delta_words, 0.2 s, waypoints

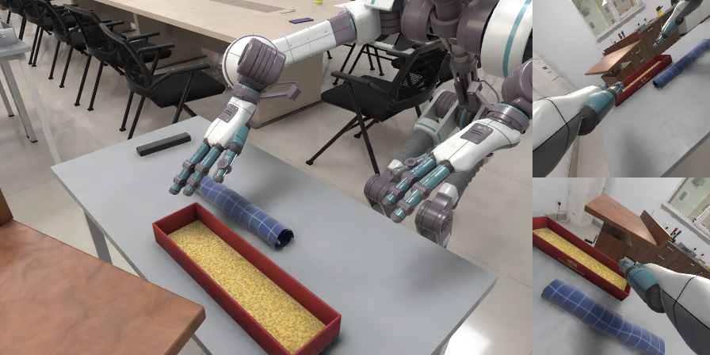R -86 492 760, 0 100 0, -74 0 -68, 35, tips 73 127 92, 38 177 120, 6 190 126. L 302 453 593, -12 99 -7, 85 14 51, 35, tips 72 -128 92, 38 -177 119, 6 -189 126. Base. Camera 1363, -1 55 84, 100 2 0

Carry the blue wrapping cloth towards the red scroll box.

R right 0 open 24t526443536i495472524m500473520 L right 0 close 1t500500500i500500500m500500500 B500500500
